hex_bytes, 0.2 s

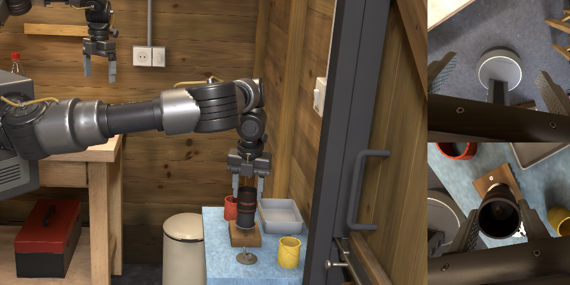R 120 597 1296, 3 99 12, 98 0 -21, 52. L -356 397 1732, 0 100 0, 78 0 -62, 110. Camera 730, 2 33 94, 100 -5 0

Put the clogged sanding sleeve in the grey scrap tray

8288026818008008008C8800805800800800800000
